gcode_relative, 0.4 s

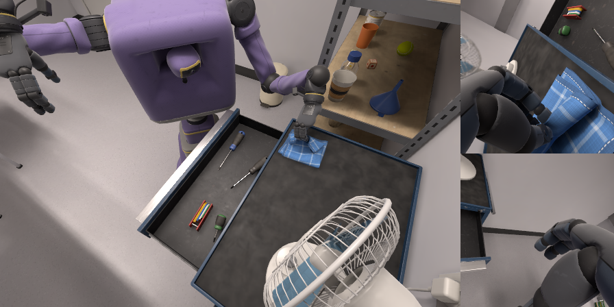R 438 -279 477, 0 0 -100, 100 0 0, 83, tips 17 -11 104, 26 92 107, 7 92 107. L 492 371 160, 33 12 -94, -67 73 -15, 0, tips 17 -31 105, 26 -45 107, 7 -45 107. Camera 903 47 772, -55 8 -83, 22 97 -6

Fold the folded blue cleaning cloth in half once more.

T2 G91 G1 X-4.6 Y4.2 Z-9.4 A0.0 B0.0 C0.0 S12.2
T2 M100 (thumb) 0.0 8.3 0.4
T2 M100 (index) 0.0 -12.3 0.3
T2 M100 (middle) 0.0 -11.9 0.9
